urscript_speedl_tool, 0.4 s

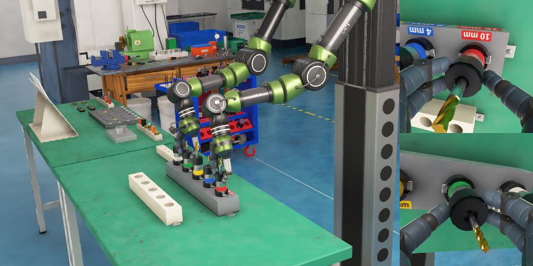R -88 653 1891, -13 98 17, -64 -21 74, 32, tips 0 -25 145, 12 24 146, -12 24 146. L 30 653 1648, -8 98 21, 38 22 -90, 32, tips 0 24 145, 12 -24 146, -12 -24 146. Base. Camera 781, -2 29 96, 100 6 0

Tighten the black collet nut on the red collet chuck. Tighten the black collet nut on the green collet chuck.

speedl(in_tool([0.005, 0.002, 0.000, 0.01, -0.46, 2.12]), a=5) # right
rq_move(220) # right
set_thumb([0.000, 0.000, 0.000]) # right
set_index([0.000, 0.000, 0.000]) # right
set_middle([0.000, 0.000, 0.000]) # right
speedl(in_tool([-0.003, -0.002, 0.000, 0.00, 0.46, 2.12]), a=5) # left
rq_move(220) # left
set_thumb([0.000, 0.000, 0.000]) # left
set_index([0.000, 0.000, 0.000]) # left
set_middle([0.000, 0.000, 0.000]) # left
set_base([0.001, 0.000, 0.000])
